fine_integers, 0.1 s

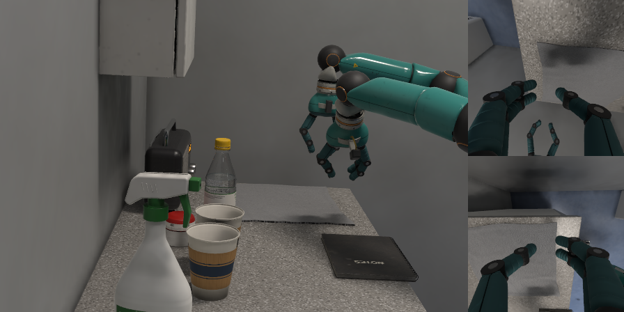R 513 -566 116, 4 1 -100, -100 -4 -4, 29, tips 0 -24 145, 12 23 147, -12 23 147. L 500 -308 122, -6 -49 -87, 100 3 -9, 29, tips 0 24 145, 12 -23 147, -12 -23 147. Camera 783 1168 503, -2 -97 -24, -100 1 5
51253,-56555,11611,-22428,21564,-340,2928,0,-2363,14512,1151,2275,14655,-1152,2274,14655,49953,-30753,12194,19141,20161,-5867,2908,0,2362,14510,1152,-2256,14655,-1151,-2255,14655

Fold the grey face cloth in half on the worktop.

51147,-56540,10511,-22407,21582,-340,2950,0,-2392,14520,1151,2309,14664,-1152,2309,14664,49671,-30663,11077,19132,20484,-5431,2975,0,2393,14518,1151,-2251,14611,-1151,-2251,14611
